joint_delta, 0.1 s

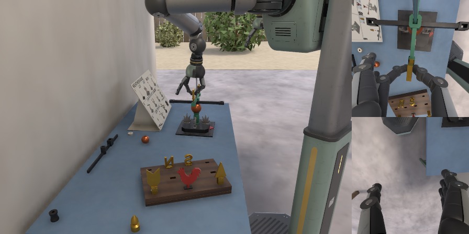R joints 133 62 -130 115 -82 17 97, 460 -372 433, 0 0 -100, 76 65 0, 126, tips 0 -75 145, 23 74 147, 0 74 147, -23 74 147. L joints 91 40 -112 118 -65 -17 -158, 466 161 246, 16 -5 -99, -79 -61 -9, 4, tips 0 12 144, 23 -79 145, 0 -10 146, -23 -79 145. Torso joints 883. Base. Camera -440 1050 609, 71 -60 -36, -65 -76 -2

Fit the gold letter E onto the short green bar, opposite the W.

L495503499494508501490496t500485493i500500500m500524487r500500500 B500500500
